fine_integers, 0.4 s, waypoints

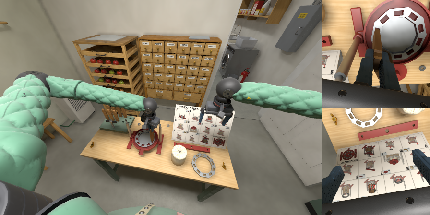R 568 -190 353, 0 0 -100, 0 100 0, 110. L 561 154 213, 0 0 -100, 31 95 0, 11. Camera 147 14 800, 73 13 -67, 17 -99 0
56794,-19049,35302,-12,-31397,19,11000,56119,15353,21299,4899,31019,74,1101

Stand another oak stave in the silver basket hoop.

56790,-19085,35291,-16,-31407,23,11000,56223,15499,21330,4871,31022,76,0
